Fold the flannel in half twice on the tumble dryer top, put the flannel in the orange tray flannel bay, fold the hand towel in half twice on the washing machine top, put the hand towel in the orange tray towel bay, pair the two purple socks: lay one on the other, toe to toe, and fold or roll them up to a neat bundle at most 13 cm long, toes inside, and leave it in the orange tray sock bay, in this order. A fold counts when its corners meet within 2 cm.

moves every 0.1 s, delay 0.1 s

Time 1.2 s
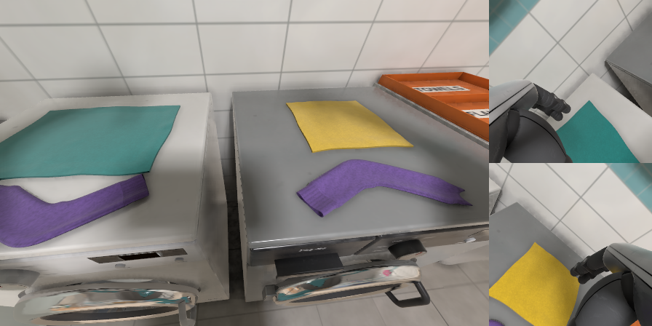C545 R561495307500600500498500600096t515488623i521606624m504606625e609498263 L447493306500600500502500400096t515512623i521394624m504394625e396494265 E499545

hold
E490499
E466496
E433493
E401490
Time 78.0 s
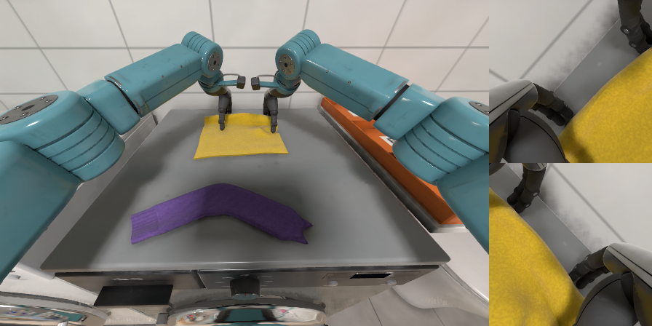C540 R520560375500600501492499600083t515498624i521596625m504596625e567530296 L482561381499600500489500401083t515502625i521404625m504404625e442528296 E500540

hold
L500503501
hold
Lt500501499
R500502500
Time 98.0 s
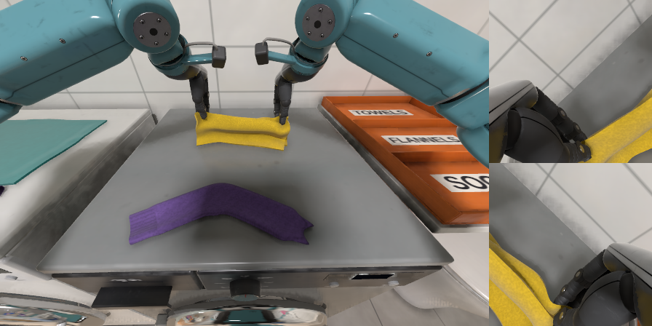C540 R522545349500600499499501600001t512534625i522549625m505552627e582523291 L473541349500599512499512401000t518464625i522450626m503455624e410520288 E500540

R501509498 L500510501495500500500
R501509498 L501511501495499500500
R500509498 L501512502495499500500
R500508498 L500513501496499500500
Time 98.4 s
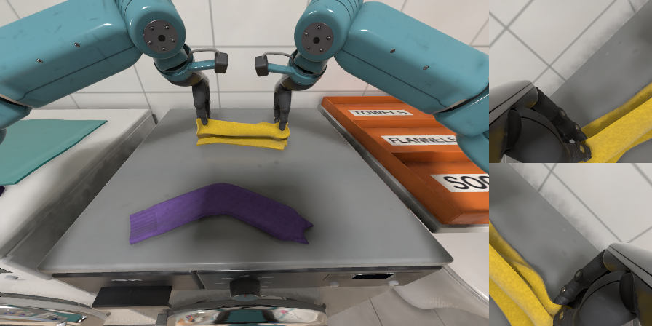C540 R522549348500600500499500600001t512534625i522549625m505552627e584525291 L473546349500600505500505400000t518464625i522450626m503455624e412521289 E500540

R500507499 L500512501497499500500
R501505500 L500508500498499500500
R501504500 L500505500498500500500
L500503500
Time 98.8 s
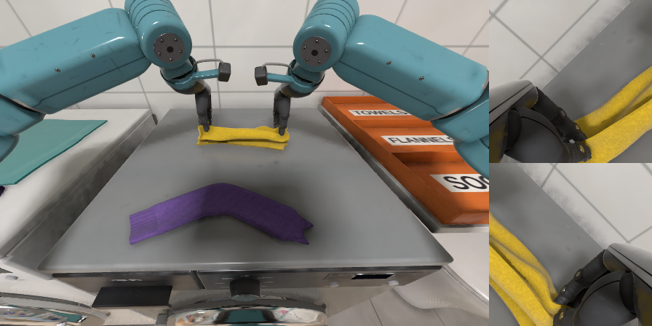C540 R522551348500600500499500600001t512534625i522549625m505552627e585527291 L473550349500600501501501400000t518464625i522450626m503455624e412523290 E500540

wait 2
Rt507537483i497481490
Rt506526490i498490495m499493495
Rt504504498i499511501m499509498
Rt503487500i500524502m499517499
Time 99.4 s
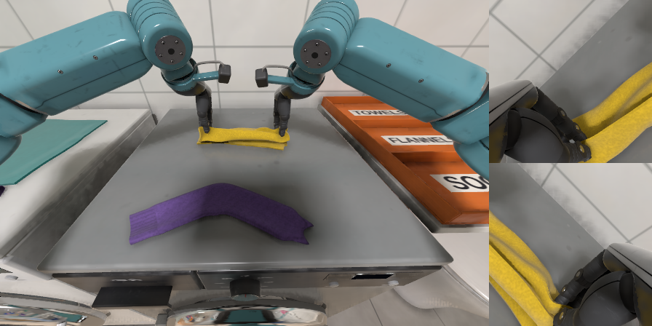C540 R522552348500600500499500600003t512535625i521552625m504555626e585527291 L473551349500600500501500400000t518464625i522450626m503455624e412523290 E500540

Rt504484499i500519500m500521499
Rt502482499i500518498m500515499
Rt500493500i500506499m500506500
Rt500499500
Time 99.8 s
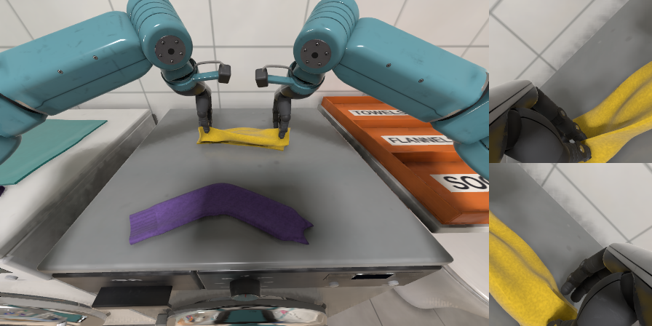C540 R522552348500600499498501600040t516519624i521574625m504574625e585527291 L473550349500600500501500400000t518464625i522450626m503455624e412523290 E500540

Ri500499500m500499500
Ri500499500
R500499500i500499500
R500494500501500500500
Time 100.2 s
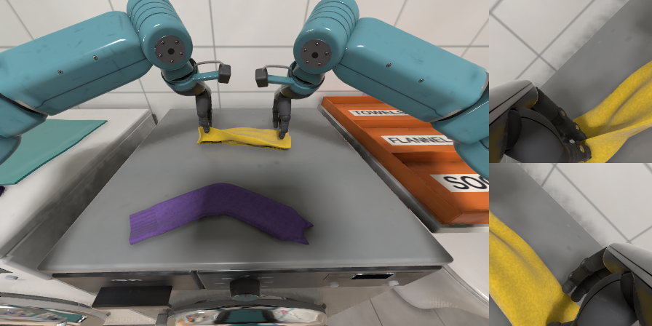C540 R522552348500600499499501600038t516520624i521574625m504573625e585527291 L473550349500600500501500400000t518464625i522450626m503455624e412523290 E500540

R499488500
R499486498
R500487495
R501487493
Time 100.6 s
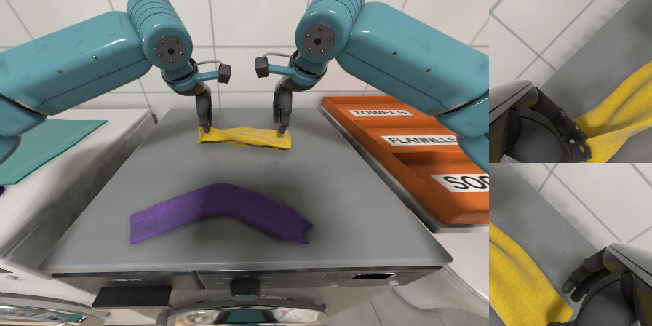C540 R522546347500600500498500600038t516520624i521573625m504573625e584524291 L473550349500600500501500400000t518464625i522450626m503455624e412523290 E500540

R501488492
R501493495
R500498498e501495498
R500500500
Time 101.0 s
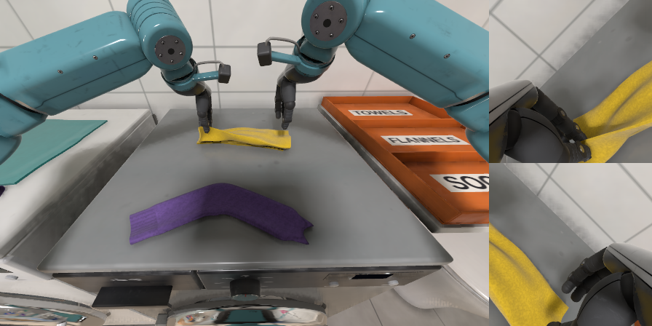C540 R522543345500600500499500600038t516520624i521573625m504573625e584522290 L473551349500600500501500400000t518464625i522450626m503455624e412523290 E500540

hold
hold
R500501499501500500500t500502500i500498500m500498500
R500500497502501500500t500503500m500499500
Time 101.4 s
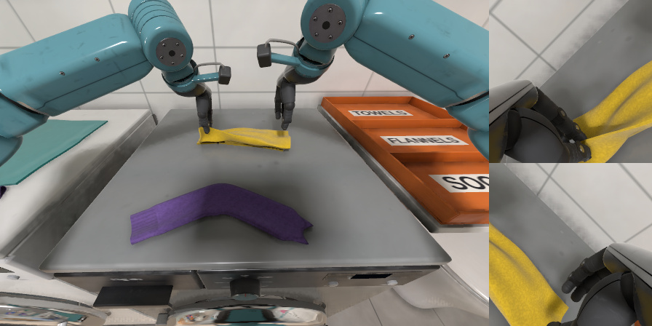C540 R522544345500600501498499600037t516521624i521573625m504573625e585522290 L473551350500600500501500400000t518464625i522450626m503455624e412523290 E500540

R499499495503501500500t500513498i500492499m500496499
R499500494505501500500t499500500i500499500m500500501
R499500493506501500500t500509498i500494499m500496499
R500501492506502500500t500496501i500502501m500499501
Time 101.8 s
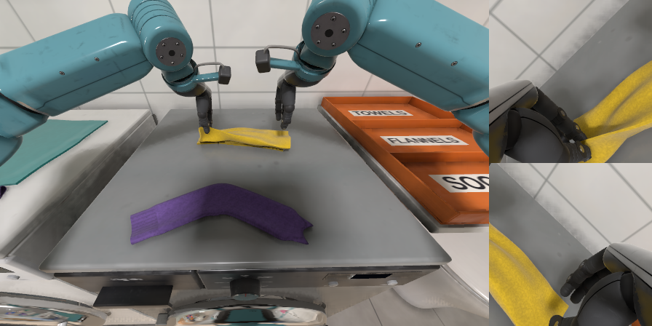C540 R522544342500600508500492600028t515526624i521568625m504571625e587523289 L473551350500600500501500400000t518464625i522450626m503455624e412523290 E500540

R500501491507502500500t500497501m500499500
R499502492507502499500
R500502492507502499500i500501500
R500502492506502500500
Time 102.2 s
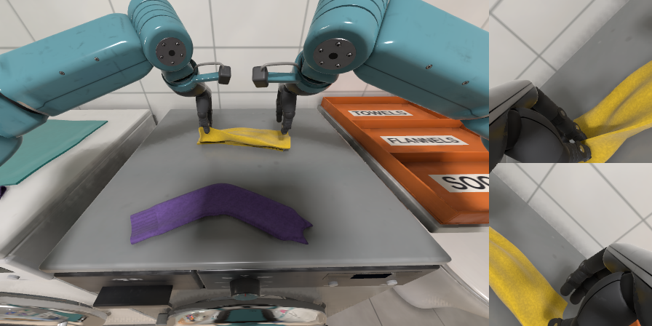C540 R522544339501598518503482598030t515524624i521570626m504570625e589523289 L473551350500600500501500400000t518464625i522450626m503455624e412523290 E500540

R500503493506502500500
R499503494507501499500
R499503494507501499500
R500503494507502500500
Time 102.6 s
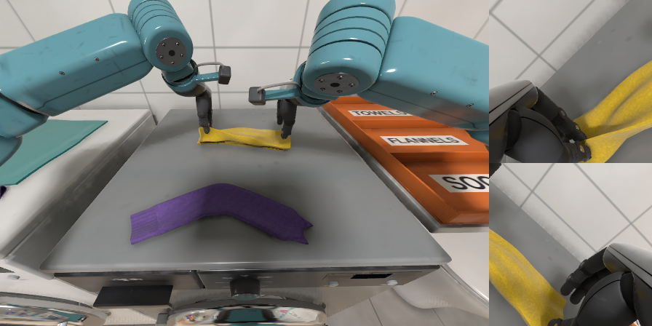C540 R522545337502596528505472596031t515524624i521570625m504570625e590524288 L473551350500600500501500400000t518464625i522450626m503455624e412523290 E500540

R500504495506502500500
R500504496506502499500
R500504496507502499500
R500504496507502500500
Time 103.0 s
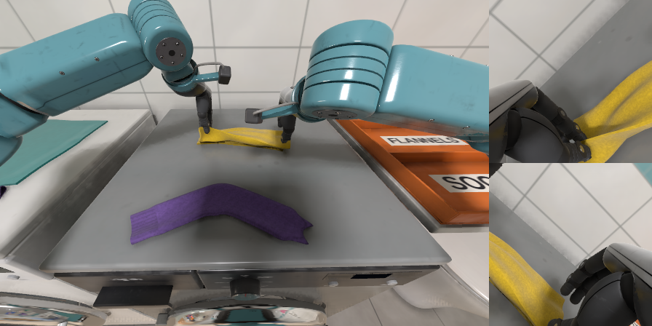C540 R522547335504593537508463592031t515524624i521570625m504570625e590525288 L473551350500600500501500400000t518464625i522450626m503455624e412523290 E500540

R500505497507502500500e500500500
R500505498507502499500
R500505499507501499500
R500506499507501500500
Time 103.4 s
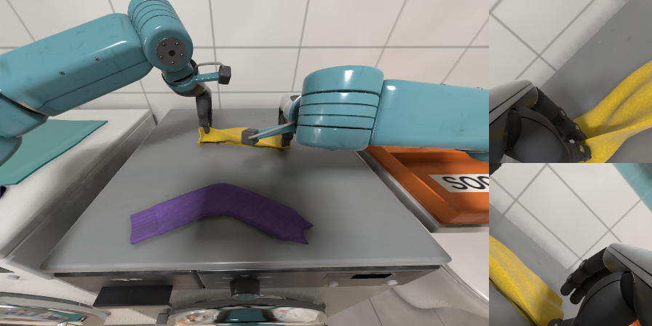C540 R522549335505588547509453588031t515524624i521570625m504570625e590526289 L473551350500600500501500400000t518464625i522450626m503455624e412523290 E500540

R501508499507502499500
R501510499506502499500
R500512499506501499500
R500512499507501499500
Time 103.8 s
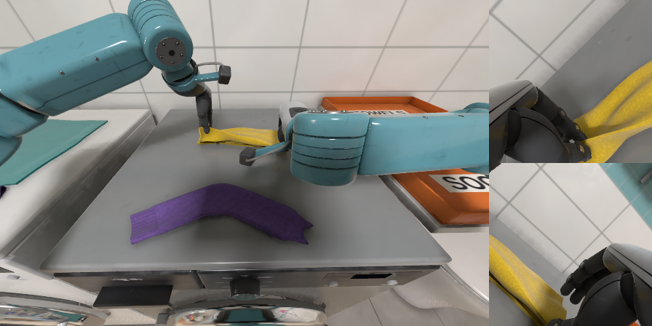C540 R522552335507583555511445583031t515524624i521570625m504570625e590529289 L473551350500600500501500400000t518464625i522450626m503455624e412523290 E500540

R500512499507501499500
R500510500507501499500
R501508506505501499500
R501506511
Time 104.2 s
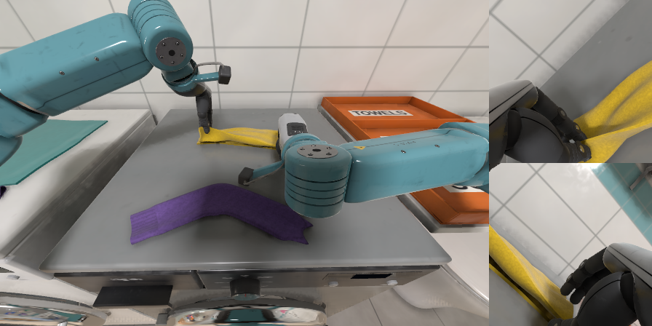C540 R523556336509577563511437577031t515524624i521570625m504570625e589532290 L473551350500600500501500400000t518464625i522450626m503455624e412523290 E500540

R501504511501500500500e501500500
R500502508
hold
R500500502
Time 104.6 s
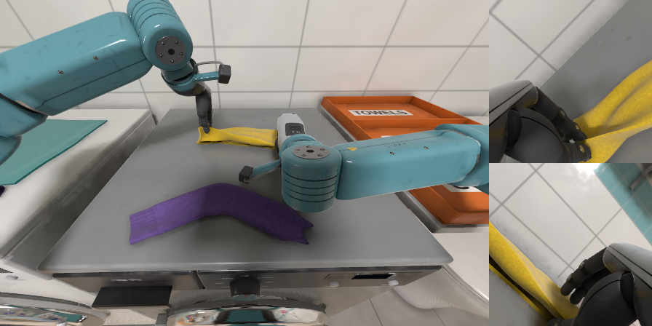C540 R523557339509577563511436576030t515524624i521570625m504570625e589532290 L473551349500600500501500400000t518464625i522450626m503455624e412523290 E500540

hold
hold
Rt500503500i500497500m500497500
R500500501t500505500i500495500m500495500
R501500502t500505500i500495500m500495500
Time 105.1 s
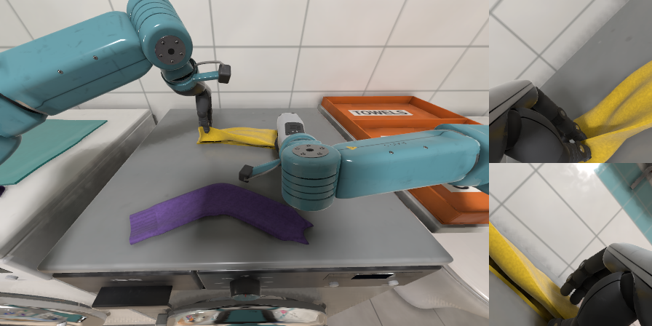C540 R523557339509577563511436576026t515526624i521567626m504567625e589532290 L473551349500600500501500400000t518464625i522450626m503455624e412523290 E500540

R501500502t500505500i500495500m500495500
Rt500504500i500495500m500495500
Rt500504500i500495500m500495500
Rt500505500i500494500m500494500
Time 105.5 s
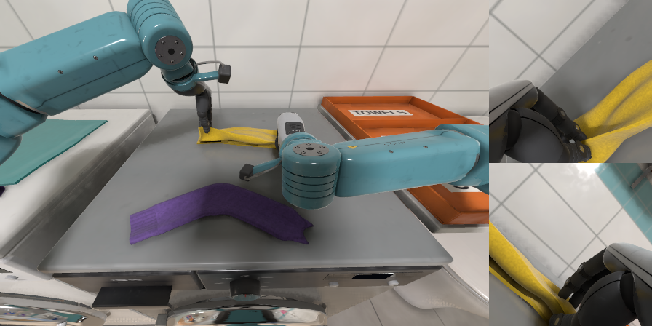C540 R523557340509577563511436576016t515531625i521561626m504562626e589532290 L473551349500600500501500400000t518464625i522450626m503455624e412523290 E500540

Rt500505500i500494500m500494500
Rt500506500i500494500m500494500
Rt500505500i500494500m500494500
Rt500505500i500493500m500494500
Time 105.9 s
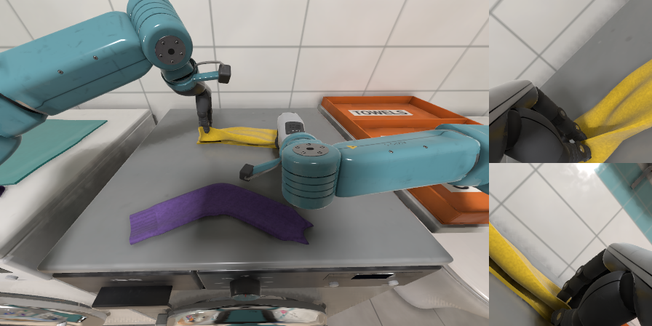C540 R523557340509577563511436576004t515536625i521555626m504555626e589532290 L473551349500600500501500400000t518464625i522450626m503455624e412523290 E500540

Rt500506500i500493499m500494500
Rt500508499i500492498m500493499
Rt500511497i499491497m500495498
Rt502525491i497483493m501491495
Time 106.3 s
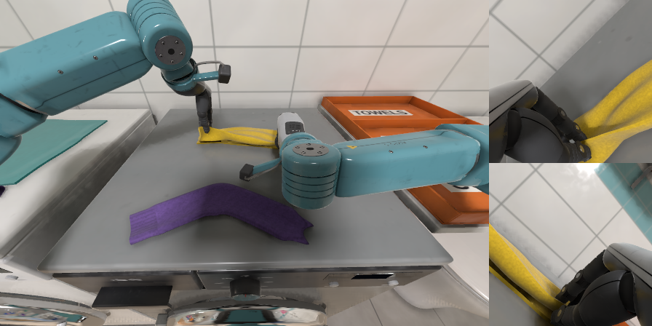C540 R523557340509577563511436576001t515535626i522552626m504551627e589532290 L473551349500600500501500400000t518464625i522450626m503455624e412523290 E500540

Rt504537483i496476488m501487492
Rt505539481i498473487m501486492
hold
hold
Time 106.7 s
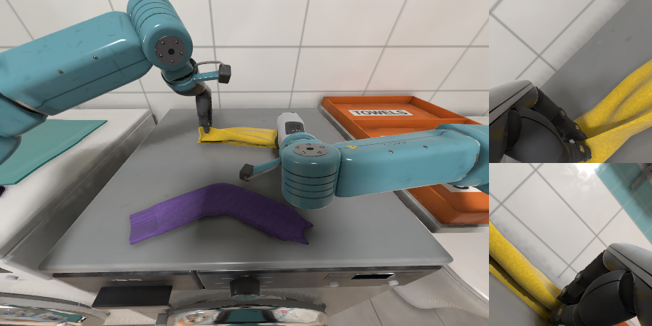C540 R523557340509577563511436576000t516536626i521551626m508551627e589532290 L473551349500600500501500400000t518464625i522450626m503455624e412523290 E500540

hold
R500498500499499500500 L500497499501499500500
R500495501498499500500 L499494497502499500500
R501491501496498500500 L500490495504500500500
R500488500494497501500 L500487494505500500500
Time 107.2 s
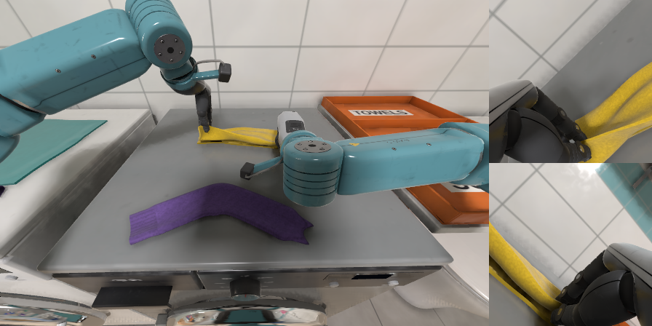C540 R523556340509578562510438578000t516536626i521551626m508551626e590531289 L473549349500600502502502400000t518464625i522450626m503455624e411522290 E500540

R501485499493497501500 L500484492506500500500
R501482499492497501500 L500482490507500500500
R501480500492496501500e506485494 L500482490506500500500
R501479500492496501500 L500482489505500500500
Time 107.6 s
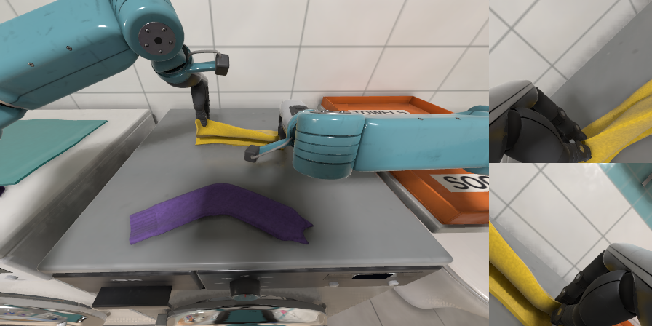C540 R523549339505585553507447584000t516536626i521551626m508551626e593526287 L473542345500599512501512401000t518464625i522450626m503455624e409520288 E500540

R501478499491497501500 L500481488504500501500e496488494
R500477497491497500500 L500481488504500501500
R500474495492497500500 L500481487504500500500
R500475493492497500500 L500483488503500500500
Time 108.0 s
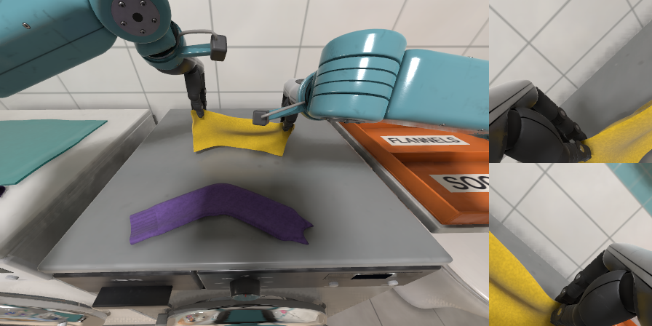C540 R523540338502591542503458591000t516536626i521550626m508550626e593520286 L473534341499598518501518402000t518464625i522449626m503455624e408516286 E500540

R500474492492497500500 L499483487503500500500
R500474492492498500500 L499483486503500500500
R500477493493498500500 L498485486503499500500
R501481495495498500500 L499488488502500500500
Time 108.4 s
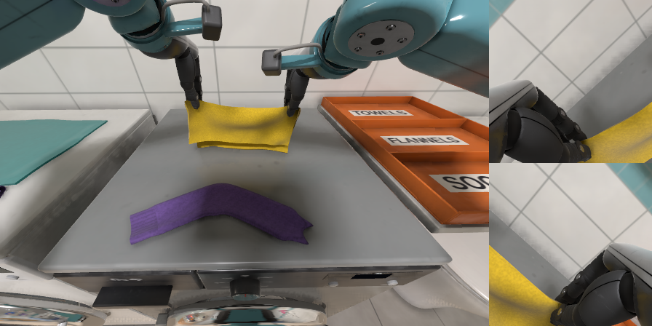C540 R523529334500595531500469595000t516536626i521550626m508550626e592515284 L473527335500597523501523403000t518464625i522449626m503455624e407512284 E500540

R501485496496499500500 L500491491501500500500
R500489497 L500494494501500500500
R499495498499500500500 L500497497
hold
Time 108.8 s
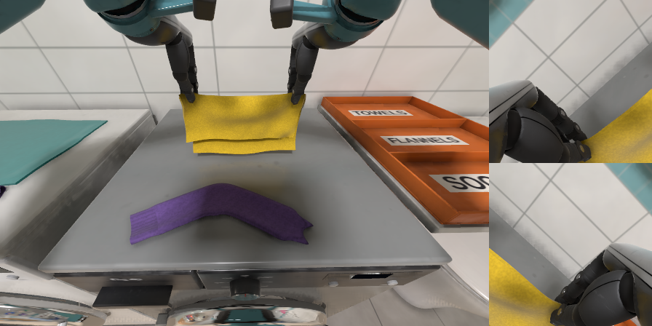C540 R523524333500596527499473596000t516535626i521550626m507550626e591512284 L473524332500597525502525403000t518464625i522449626m503455624e406511283 E500540

hold
hold
hold
hold
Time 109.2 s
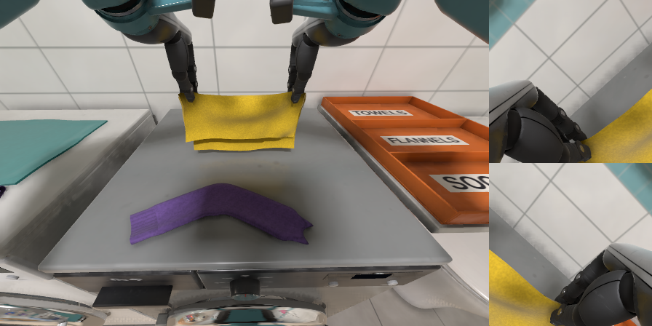C540 R523524333500596527499473596000t516535626i521550626m507550626e590512284 L473523332500597525502525403000t518464625i522449626m503455624e406511283 E500540

hold
hold
hold
hold
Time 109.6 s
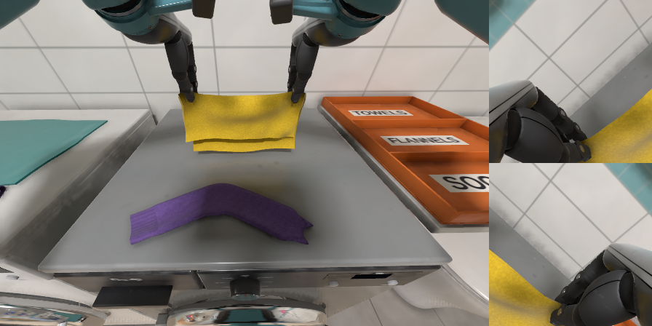C540 R523524333500596527499473596000t516535626i521550626m507550626e590512284 L473523332500597525502525403000t518464625i522449626m503455624e406511283 E500540

hold
hold
hold
hold
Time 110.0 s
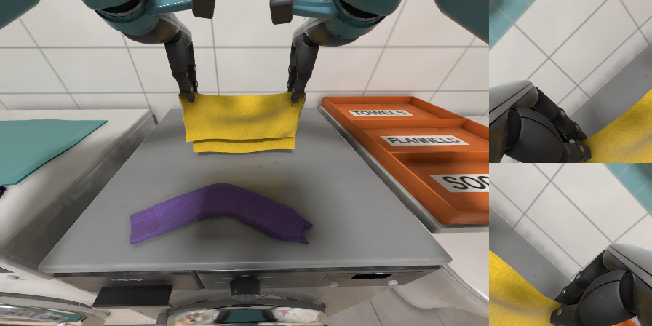C540 R523524333500596527499473596000t516535626i521550626m507550626e591512284 L473523332500597525502525403000t518464625i522449626m503455624e406511283 E500540

hold
hold
hold
hold
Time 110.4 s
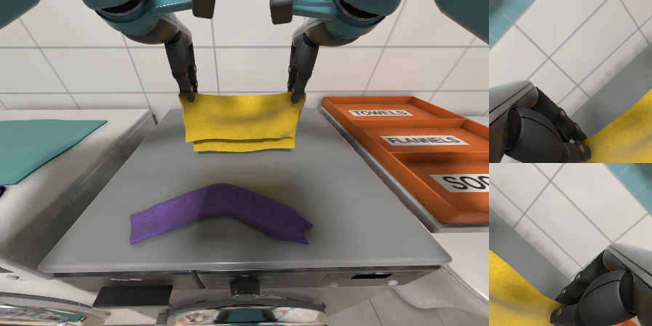C540 R523524333500596527499473596000t516535626i521550626m507550626e591512284 L473523332500597525502525403000t518464625i522449626m503455624e406511283 E500540

hold
hold
hold
hold
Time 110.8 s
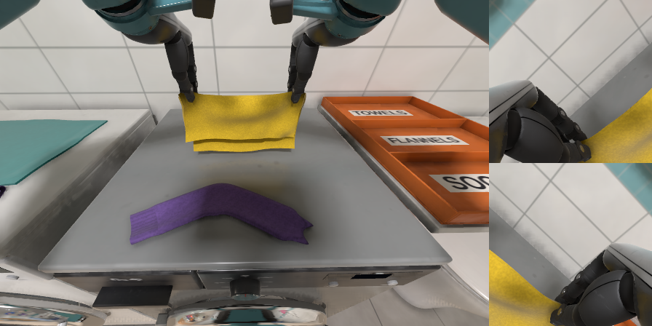C540 R523524333500596527499473596000t516535626i521550626m507550626e591512284 L473523332500597525502525403000t518464625i522449626m503455624e406511283 E500540

hold
hold
hold
hold
hold
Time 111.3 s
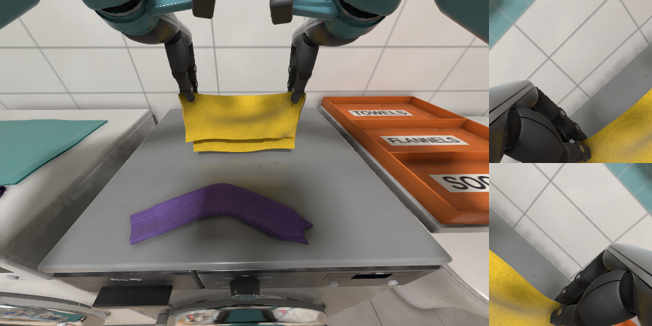C540 R523524333500596527499473596000t516535626i521550626m507550626e590512284 L473523332500597525502525403000t518464625i522449626m503455624e406511283 E500540

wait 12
R500502500 L500503499
R500505500e503500499 L500506499501500500500
R500510500499500500500 L500510500e497502500
R500513500 L500512501
R499514499 L500513500
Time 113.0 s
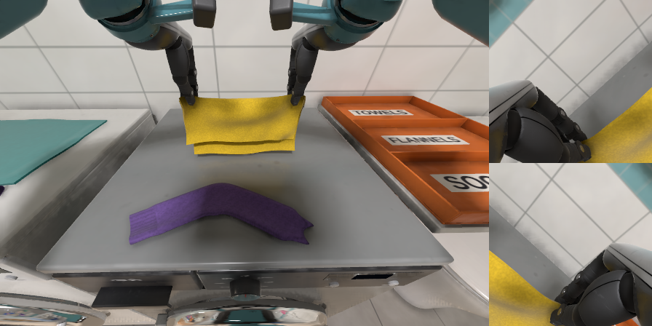C540 R523527332500597526499474597000t516535626i521550626m507550626e592513284 L473526332499597526502526403000t518464625i522449626m503455624e405512283 E500540

R500515500 L500515500
R500516501 L501514502
R501515501 L502512503500501500500
R503515501 L503511505
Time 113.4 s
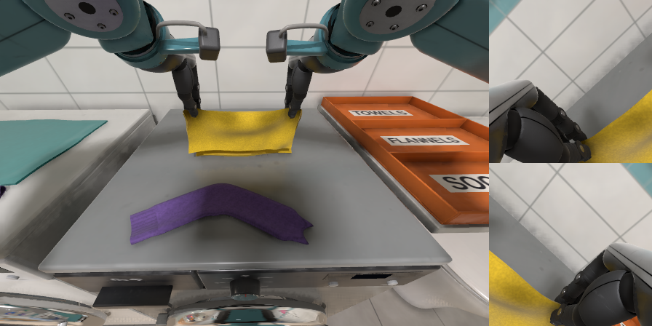C540 R523533333500597526499474597000t516535626i521550626m507550626e593516285 L473532332500597526501526403000t518464625i522449626m503455624e404515284 E500540

R504514501499501500500 L503511506500501500500
R504511501 L503509505
R503508501 L502506504
hold
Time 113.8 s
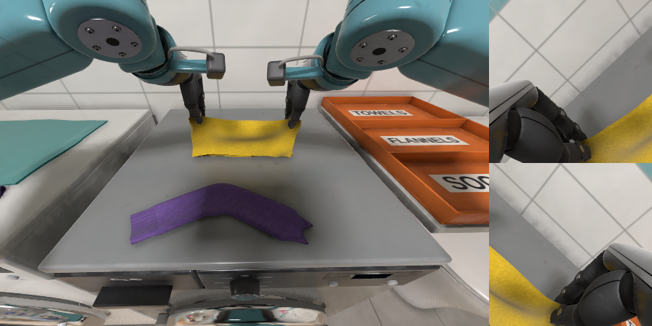C540 R525539333500597525500475597000t516535626i521550626m507550626e594519285 L474536334500597526500526403000t518464625i522449626m503455624e405517285 E500540

hold
hold
L500500500
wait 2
R500501501499500500500 L500501502499500500500
R500503503498500500500 L500502504498500500500
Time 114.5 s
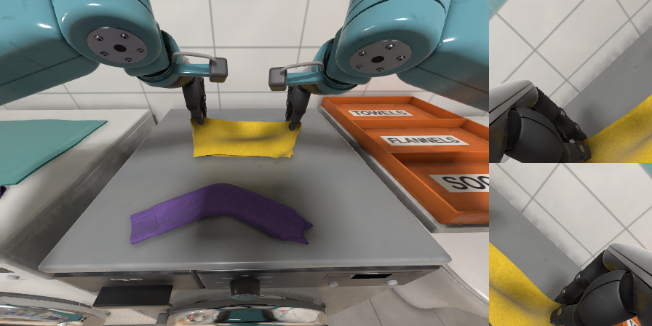C540 R525539333500597525500475597000t516535626i521550626m507550626e594519285 L474537335500597526500526403000t518464625i522449626m503455624e405518285 E500540

R500505506496500500500 L501504507496501500500
R500506508495500500500 L501506508495501500500
R500507511494501500500 L501507510494500500500
R500508512493501501500 L500508510493500500500
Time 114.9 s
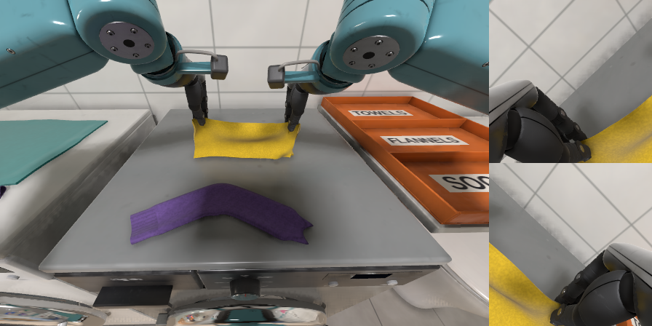C540 R525541336500598519500481598000t516535626i521550626m507550626e593521286 L475539338500598520499520402000t518464625i522449626m503455624e407519287 E500540

R500509512492500501500 L500508511493500500500
R501509511492500500500 L501509512493500500500
R501509511493500500500 L501509511492500500500
R500509511493500500500t504540480 L501509511492500500500
